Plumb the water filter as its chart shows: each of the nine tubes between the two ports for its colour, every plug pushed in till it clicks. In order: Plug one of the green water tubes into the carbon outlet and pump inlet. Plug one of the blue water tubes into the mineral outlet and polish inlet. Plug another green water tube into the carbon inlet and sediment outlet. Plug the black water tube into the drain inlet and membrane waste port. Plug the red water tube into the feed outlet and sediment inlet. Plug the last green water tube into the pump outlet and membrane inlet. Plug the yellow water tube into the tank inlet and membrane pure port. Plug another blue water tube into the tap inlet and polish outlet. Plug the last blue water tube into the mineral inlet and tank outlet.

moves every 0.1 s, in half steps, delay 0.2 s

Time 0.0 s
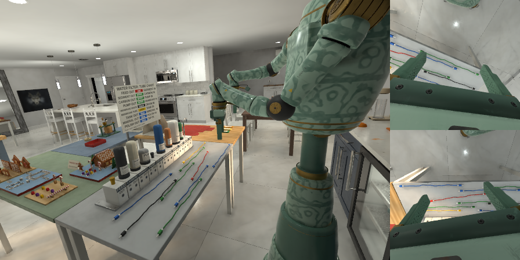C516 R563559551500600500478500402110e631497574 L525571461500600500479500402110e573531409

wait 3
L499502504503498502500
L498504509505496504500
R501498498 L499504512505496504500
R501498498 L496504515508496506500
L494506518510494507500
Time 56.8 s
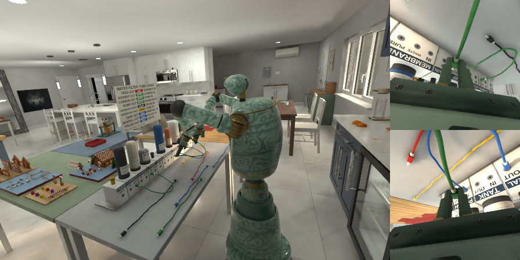C516 R488629615470586540420500440013e543542643 L455630547450587497506500400013e475537494

R430498413499466502500 L469498494500532500500e491514448
R435498414499466502500 L474498495500532500500e489524444
R436500412500468500500 L475500496500532500500e492524451
R445498419499472502500 L480498497502528501500e495520456
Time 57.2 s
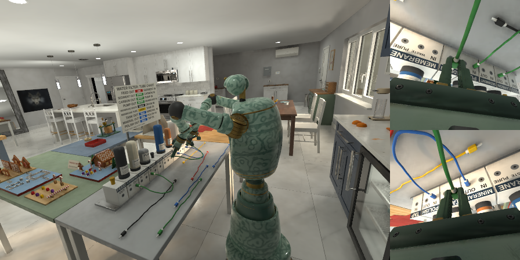C516 R473629596461586531438500422013e533545631 L448630546451587509481500402013e474538484

R456498432499476502500 L484500498502524501500e496522459
R468498453499482502500 L488498499500518500500e498516476
R479498472499488502500 L493498500500510500500e500506487
R492500487 L498500499500504500500
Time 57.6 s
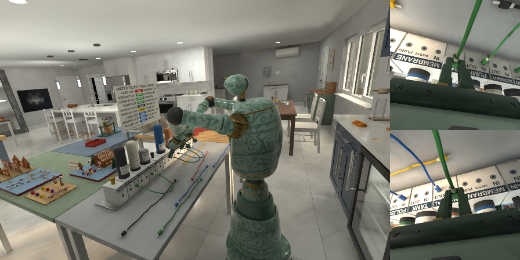C516 R462629580455586523455500411013e527549619 L444630545454586519462500408013e473543474

R498498496
R500498500500500500500
hold
hold
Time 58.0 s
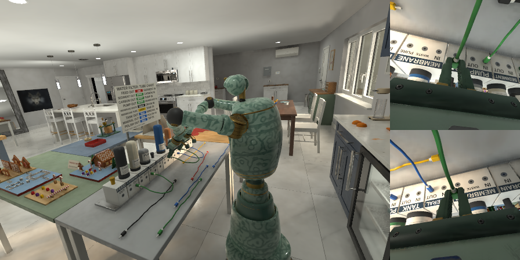C516 R460629577454586521458499409013e525550617 L443630545454587521459500409013e473544472

L502498501
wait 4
B500502500
B500509500
B500517500
B500525500
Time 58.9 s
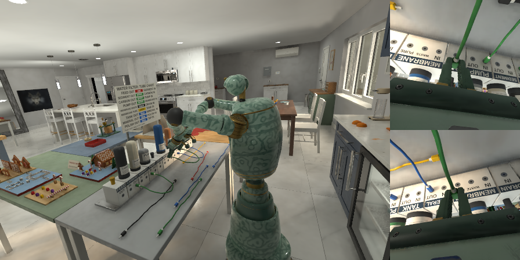C516 R460629577454586521458499409013e525550616 L443630545454587520459500409013e473544472

B500533500
B500540500
B500546500
B500550500
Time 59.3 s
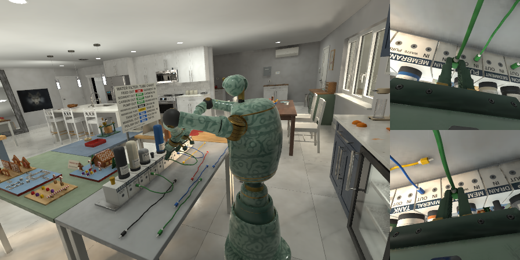C516 R455629567454586521458499409013e521550607 L439630536454587520459500409013e468544462

B500554499
B500555500
B500557500
B500556500
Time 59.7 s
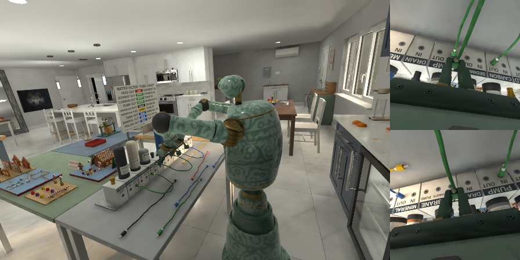C516 R446629548454586521458499409013e512550588 L430630516454587521459500409013e459544443

B500554500
B500550500
B500545500
B500539500
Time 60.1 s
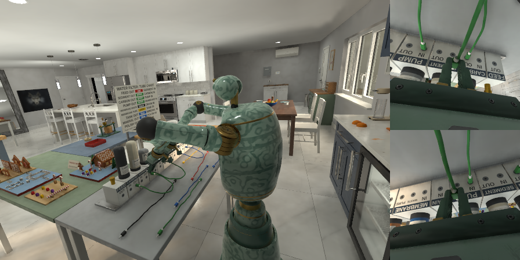C516 R436629526454586521458500409013e502550565 L420630494454587521459500409013e449544421

B500532500
B500525500
B500516500
B500507500
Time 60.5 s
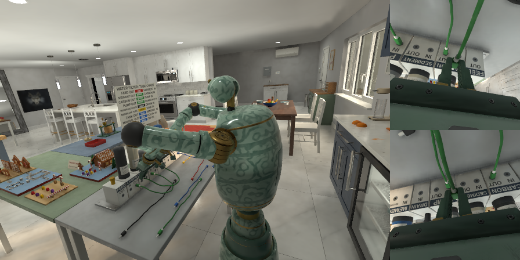C516 R429629510454586521458500409013e495550550 L412630478454587521459500409013e442544405

hold
hold
hold
hold
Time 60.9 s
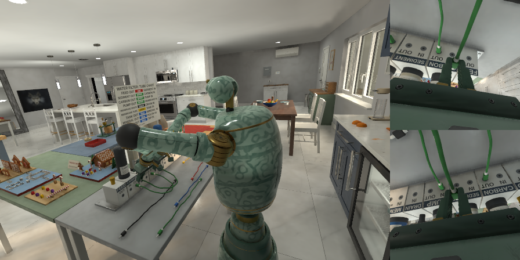C516 R427629506454586521458500409013e493550546 L411630475454587521459500409013e440544401

hold
hold
hold
hold
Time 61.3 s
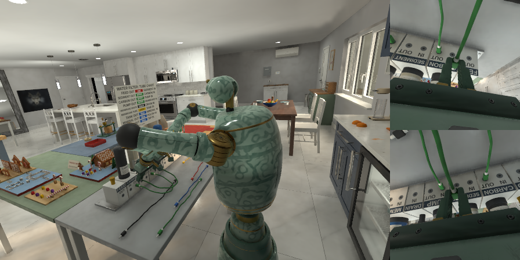C516 R427629506454586521458499409013e493550546 L411630475454587521459500409013e440544401

hold
R500502500 L500502500
R494514505 L495514504
R486530509 L487530508
R476552512 L476550512
